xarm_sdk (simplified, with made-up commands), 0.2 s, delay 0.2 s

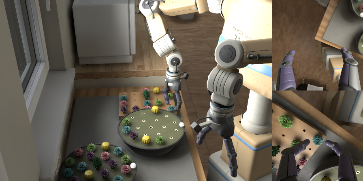R 200 -321 71, 0 0 -100, -9 100 0, 44, tips 0 -30 146, 0 30 146. L 419 233 299, 0 0 -100, 0 -100 0, 126, tips 0 75 146, 0 -74 147. Base. Camera 956 805 982, -39 -76 -53, -88 47 -2
right.set_servo_cartesian([199.9, -320.8, 71.1, -179.8, 0.2, -174.6])
right.set_gripper_position(295)
right.move_thumb(0.0, -30.5, 146.0)
right.move_index(0.0, 29.8, 146.4)
left.set_servo_cartesian([419.0, 232.7, 299.4, 180.0, 0.1, 0.0])
left.set_gripper_position(850)
left.move_thumb(0.0, 74.6, 146.0)
left.move_index(0.0, -74.1, 146.5)
base.move(0.0, 0.0, 0.0)

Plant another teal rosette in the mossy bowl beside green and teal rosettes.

right.set_servo_cartesian([200.0, -320.7, 59.8, -179.8, 0.2, -174.6])
right.set_gripper_position(293)
right.move_thumb(0.0, -30.1, 145.8)
right.move_index(0.0, 29.6, 146.3)
left.set_servo_cartesian([418.9, 232.6, 299.4, 180.0, 0.1, 0.0])
base.move(0.1, 0.2, 0.0)
